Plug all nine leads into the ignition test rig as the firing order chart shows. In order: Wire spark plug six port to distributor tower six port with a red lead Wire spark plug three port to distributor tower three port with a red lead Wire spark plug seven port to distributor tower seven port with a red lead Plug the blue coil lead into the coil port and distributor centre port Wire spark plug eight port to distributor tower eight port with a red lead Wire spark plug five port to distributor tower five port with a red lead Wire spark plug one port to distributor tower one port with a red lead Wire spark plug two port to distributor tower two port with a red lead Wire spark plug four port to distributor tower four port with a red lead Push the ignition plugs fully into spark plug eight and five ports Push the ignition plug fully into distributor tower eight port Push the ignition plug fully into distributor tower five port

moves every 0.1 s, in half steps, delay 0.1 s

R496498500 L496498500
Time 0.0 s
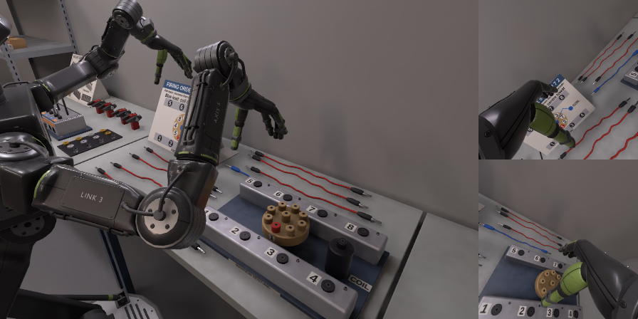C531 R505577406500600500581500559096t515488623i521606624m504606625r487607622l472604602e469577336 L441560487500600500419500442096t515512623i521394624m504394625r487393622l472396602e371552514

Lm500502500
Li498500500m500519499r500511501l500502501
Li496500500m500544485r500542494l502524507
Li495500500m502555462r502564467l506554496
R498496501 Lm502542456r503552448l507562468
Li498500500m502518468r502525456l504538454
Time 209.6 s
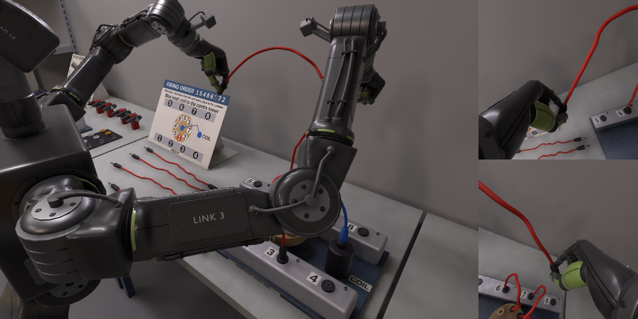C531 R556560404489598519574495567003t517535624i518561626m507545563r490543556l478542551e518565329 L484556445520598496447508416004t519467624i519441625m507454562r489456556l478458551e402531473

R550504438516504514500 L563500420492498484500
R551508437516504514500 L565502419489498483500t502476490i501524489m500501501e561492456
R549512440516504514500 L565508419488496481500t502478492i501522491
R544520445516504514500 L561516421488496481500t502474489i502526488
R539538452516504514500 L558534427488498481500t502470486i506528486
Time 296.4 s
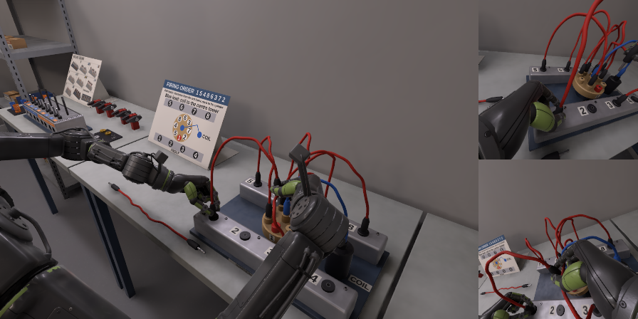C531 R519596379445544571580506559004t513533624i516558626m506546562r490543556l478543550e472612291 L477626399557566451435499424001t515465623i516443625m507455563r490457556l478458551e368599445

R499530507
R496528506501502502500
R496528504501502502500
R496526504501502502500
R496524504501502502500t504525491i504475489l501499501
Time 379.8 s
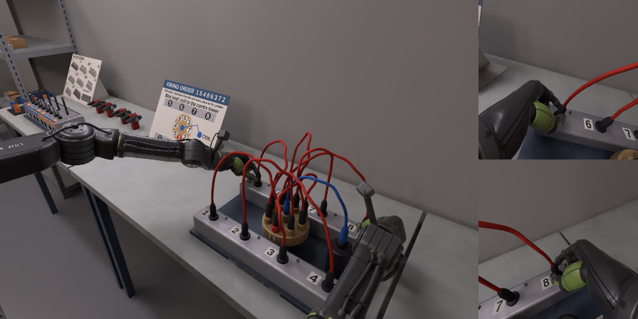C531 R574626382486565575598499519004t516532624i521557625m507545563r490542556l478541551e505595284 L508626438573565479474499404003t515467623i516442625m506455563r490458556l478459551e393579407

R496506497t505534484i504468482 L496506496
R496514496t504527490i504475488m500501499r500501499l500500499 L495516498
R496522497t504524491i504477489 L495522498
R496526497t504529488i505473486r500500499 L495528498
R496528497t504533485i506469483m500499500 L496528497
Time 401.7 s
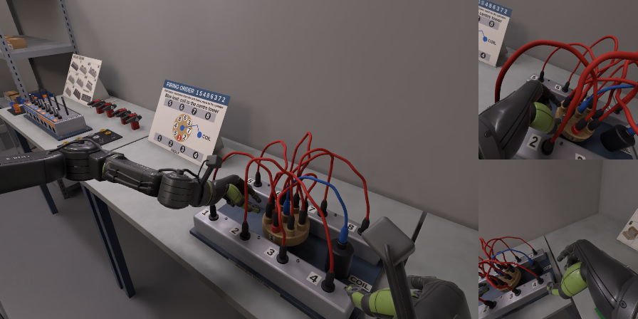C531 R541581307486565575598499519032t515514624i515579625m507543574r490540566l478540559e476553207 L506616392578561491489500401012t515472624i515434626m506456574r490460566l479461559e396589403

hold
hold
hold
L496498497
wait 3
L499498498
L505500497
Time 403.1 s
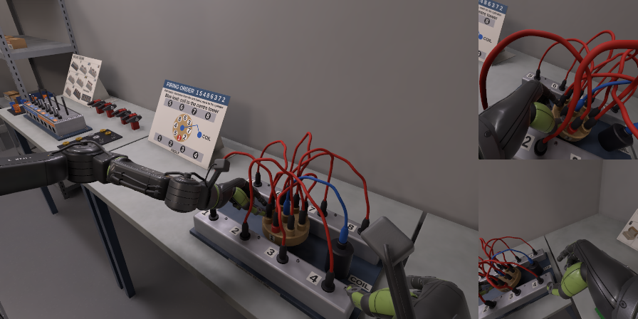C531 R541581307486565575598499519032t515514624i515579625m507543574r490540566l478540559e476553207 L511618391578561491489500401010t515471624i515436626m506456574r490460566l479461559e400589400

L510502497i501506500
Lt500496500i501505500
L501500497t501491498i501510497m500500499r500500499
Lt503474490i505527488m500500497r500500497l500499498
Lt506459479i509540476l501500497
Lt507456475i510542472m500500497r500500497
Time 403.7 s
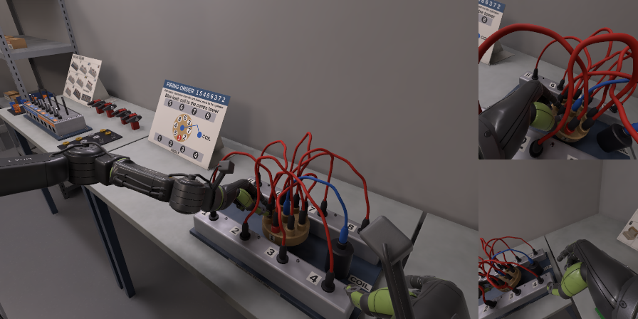C531 R540581307486565575598499519032t515514624i515579625m507543574r490540566l478540559e476552207 L512619391578561491489500401003t515467624i516441626m506456573r490460565l479461559e401589399

Lm500500497r500500497l501499498
L502498499m500500497r500500497l501500498
Lm500500497r500500497l500500498
Li510543472m500500497r500500497l500500498
hold
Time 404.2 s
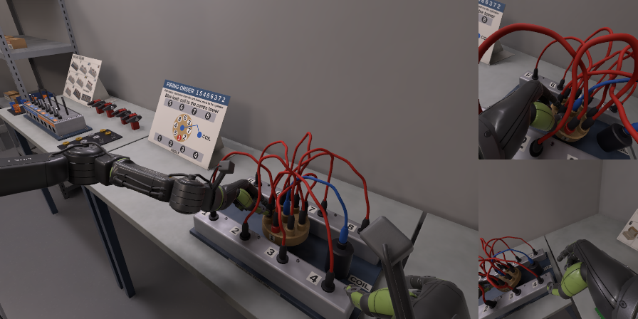C531 R540581307486565575598499519032t515514624i515579625m507543574r490540566l478540559e476552207 L512619391578562491489500401001t514465624i516441626m506456568r490460560l479460555e401589399

Lm500500497r500499497l500499498
hold
Lt507459477i510543473m500500498
Lt505468485i507534482m500500501r500500501l500500501
Lt502489496i502512495m500501505l501502503
Lt501504500i500496499m500501504r500500505l500501506
Lt500506501i499494500m500500507r500500505l500500504
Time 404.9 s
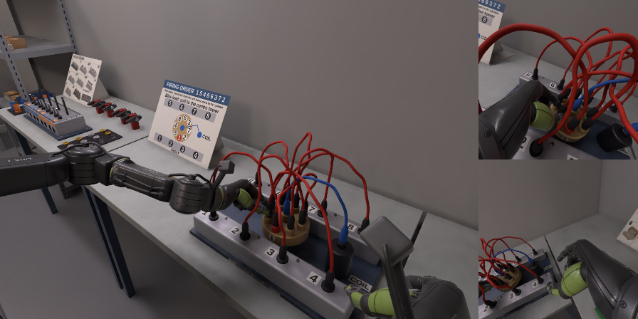C531 R540581307486565575598499519032t515514624i515579625m507543574r490540566l478540559e476553207 L512619391578562491489500401002t514466624i516441626m507457568r490460559l479461554e401589399

Lt501506501i499494500l500500503
Lt501505501m500500504r500500502l500500502
L497498499t502504500i500499500r500500502
Lr500500502
Lt502501500r500500502l501500501
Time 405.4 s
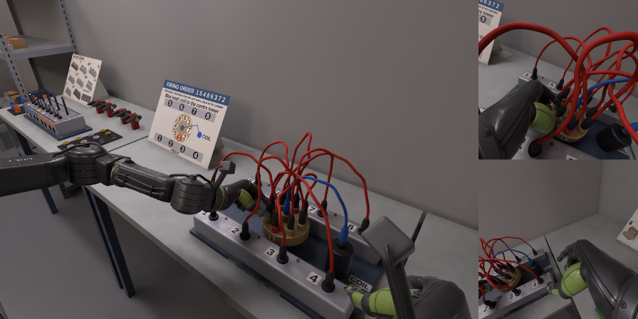C531 R541581307486565575598499519032t515514624i515579625m507543574r490540566l478540559e476552207 L512619391578561491489500401013t514473624i515435625m507457574r490460564l478461559e401589399

hold
L501498497t502499500
Lt501499500
L504496498t501498500
L504496498t500495500i500505500
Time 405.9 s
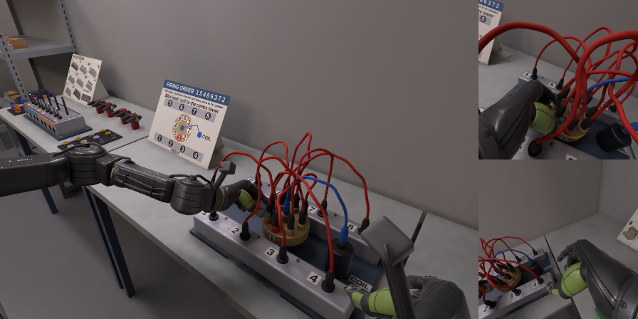C531 R541581307486565575598499519032t515514624i515579625m507543574r490540566l478540559e476552207 L513619390578561491489500401012t515473624i515435625m507457574r490460566l479461560e402589398

hold
L501496497t501496500i501505500
Lt501496500i501506500
Lt501496500i500501500
Lt502491498i501510497l500500499
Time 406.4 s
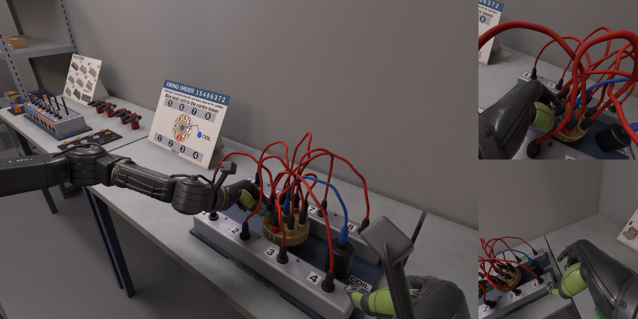C531 R541581307486565575598499519032t515514624i515579625m507543574r490540566l478540559e476552207 L513619390578561491489500401005t514468624i516439626m507457574r490460566l479461560e402589398

Lt504473490i505528488m500500497r500500498l500500498
Lt507460479i509541476r500500497l500500497
Lt508457476i510543473m500500497
Lm500500497r500500497l501500497
Lm500500497r500500497
Lt508458476i510543472m500500497l501499498
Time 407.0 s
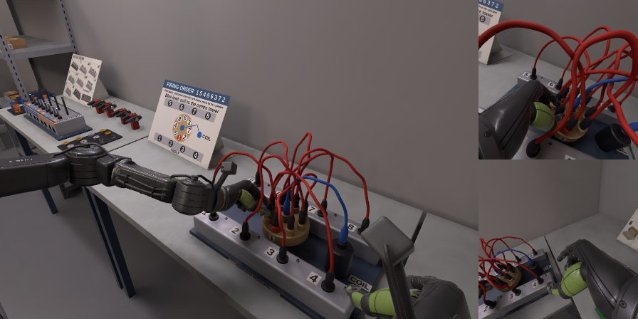C531 R541581307486565575598499519032t515514624i515579625m507543574r490540566l478540559e476552207 L513619390578561491489500401001t513465624i516441626m507456569r490460561l479461556e402589398

Lm500500497r500500497l500500498
hold
Lt508458476m500500497r500499497l500500498
hold
Li510544472m500500497l500499498
Lm500499498r499499499
L500500500
L498502501
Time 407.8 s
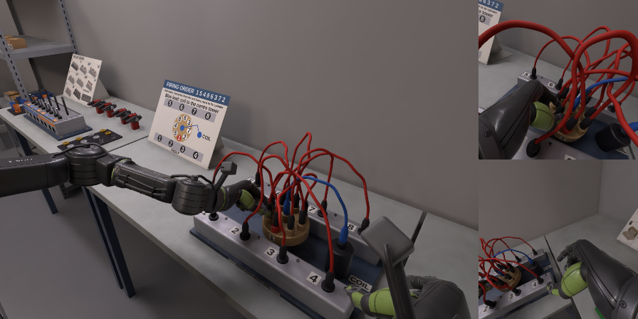C531 R541581307486565575598499519032t515514624i515579625m507543574r490540566l478540559e476552207 L513619390579561491489500401002t513465624i516441626m507456563r490459557l479459552e402589398

L497510499r500499499l500499499
L497516499
L500522500
L500528500
L500530500
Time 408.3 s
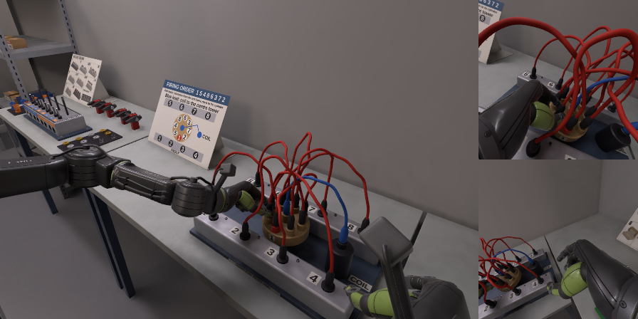C531 R540581307486565575598499519032t515514624i515579625m507543574r490540566l478540559e476552207 L513620390579560491489501401002t515464624i516440626m507455563r490458556l478458551e402590398

L500532500
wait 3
L501528502
L501524502t505459478i509543473r500499500
L501520502t503469486i506535482m499500502r500500502l500501501
L503514501t501490496i502513494m500503504r500501503l501502505
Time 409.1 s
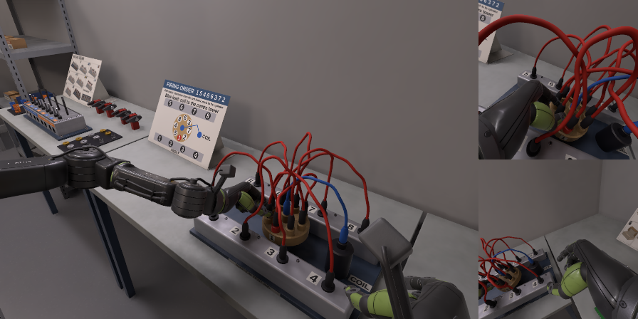C531 R540581307486565575598499519032t515514624i515579625m507543574r490540566l478540559e476553207 L513620390579560492489501401002t516464624i516440626m507455563r490457556l478458551e402591398

L503510501t500505500i499496499m499501509r500502508l501503506
L500506500t499507501i498494500m500500508r500501505l501501507
L499502498t499507501i498493500m500499506
L496496500r500500502
L487492502t499503500m500500502l500500501e498492505
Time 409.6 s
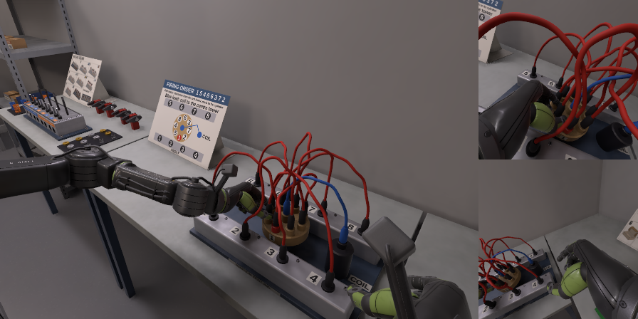C531 R541581307486565575598499519032t515514624i515579625m507543574r490540566l478540559e476553207 L513620390578562491489500401012t515473625i515435625m507456573r490459563l479461559e402591398

L482490504r500500502
L475486503500498500500i500501501r500500502
L470484503500496500500
L465486502502492499500t500499500r500501501
L462488499501488497500
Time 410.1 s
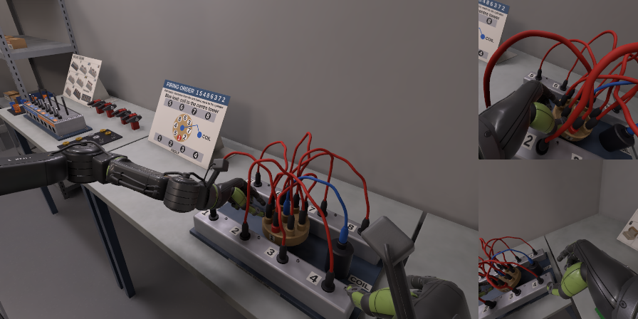C531 R541581307486565575598499519032t515514624i515579625m507543574r490540566l478540559e476552207 L508618391578562493491500400014t514474624i515434626m506457574r490459566l479461559e399589401

L461492497501482497500
L460496495501478497500e503504496
L461500488499478498500t501500500e506502495
L460498486499480498500
L458496483501484502500t501499500
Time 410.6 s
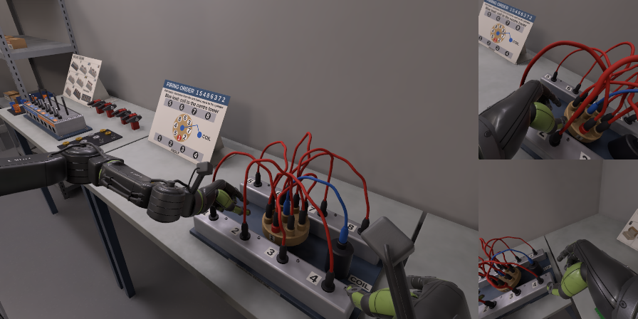C531 R541581307486565575598499519032t515514624i515579625m507543574r490540566l478540559e476553206 L498617390580560507509500400012t515472624i515434626m506457574r490460566l479461559e397591402

L454492480500488504500t500499500
L451486482498494505500i500500499
L447480484498500505500
L443472488500506504500e476486523
L439466490501510502500t500506500i500494500e468480529
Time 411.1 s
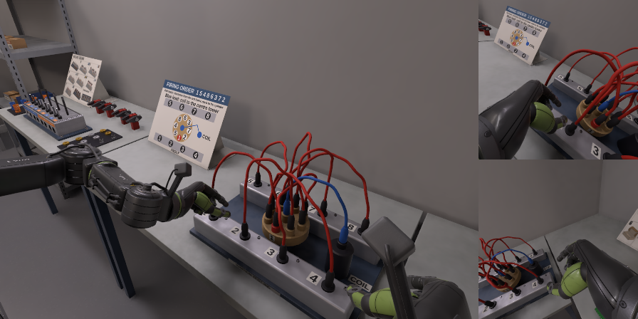C531 R541581307486565575598499519032t515514624i515579625m507543574r490540566l478540559e476553207 L483612385577563511514500401011t515472624i515435625m506456575r490460566l479461559e394591405

L438460493499512503500t500514500i500486500
L438456497499514503500
L439450503501518502500
L438444510500520500500e439468535
L438440515500520500500e429462537
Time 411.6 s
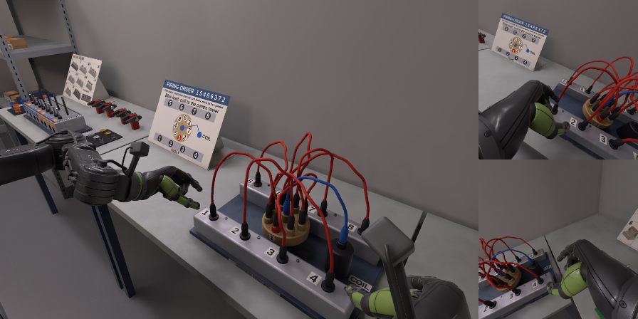C531 R541581307486565575598499519032t515514624i515579625m507543574r490540566l478540559e476553207 L467600385577564499499500400031t515485624i515421625m506456575r490460566l479461559e379585414

L442436518500522500500
L444440517500522500500
L445446516500520500500
L457458512500516500500
L470472508500510500500
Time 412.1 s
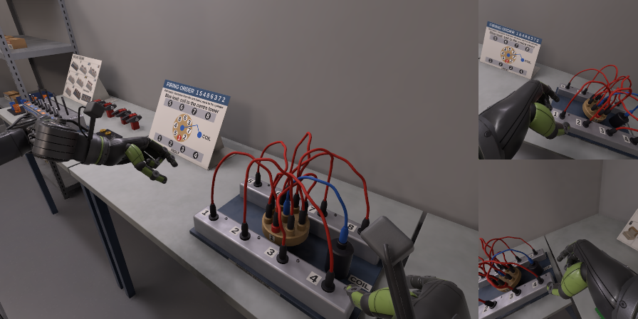C531 R540581307486565575598499519032t515514624i515579625m507543574r490540566l478540559e476553207 L453586388576564486482500402032t515486624i515421625m506456575r490460566l479461559e362578420

L486486503
hold
L498498501
hold
hold
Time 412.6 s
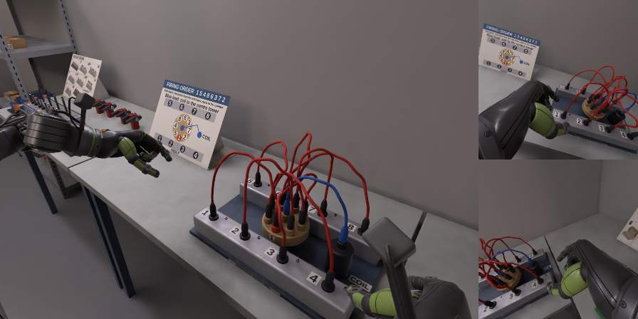C531 R541581307486565575598499519032t515514624i515579625m507543574r490540566l478540559e476553207 L451584389575564484479500402032t515486624i515421625m506456575r490460566l479461559e356576421

hold
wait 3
L496498502
hold
hold
hold
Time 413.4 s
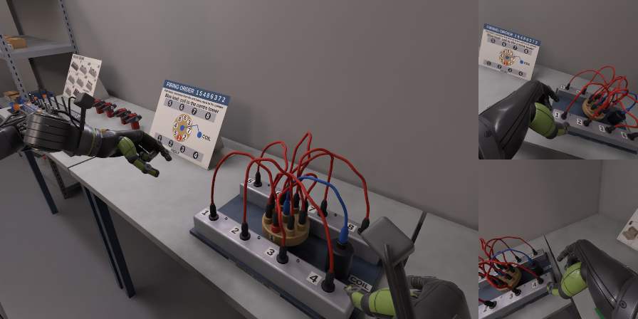C531 R541581307486565575598499519032t515514624i515579625m507543574r490540566l478540559e476553207 L451584389575564484479500402032t515486624i515421625m506456575r490460566l479461559e356577421

hold
hold
hold
hold
hold
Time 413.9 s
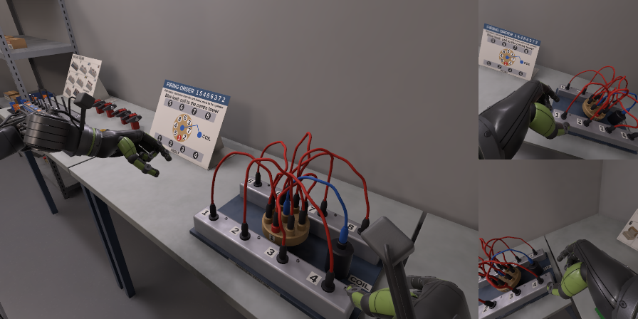C531 R541581307486565575598499519032t515514624i515579625m507543574r490540566l478540559e476553207 L451584389575564484479500402032t515486624i515421625m506456575r490460566l479461559e356577421

hold
hold
hold
hold
hold
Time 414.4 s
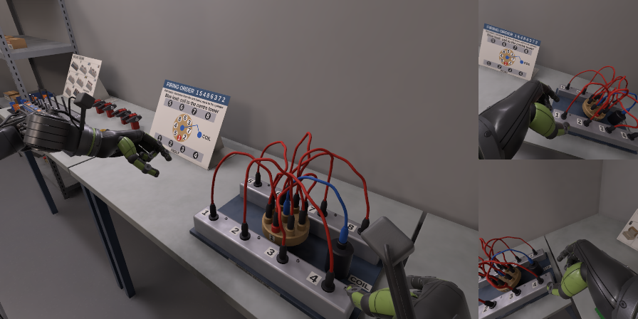C531 R541581307486565575598499519032t515514624i515579625m507543574r490540566l478540559e476553207 L451584389575564484479500402032t515486624i515421625m506456575r490460566l479461559e356577421

done
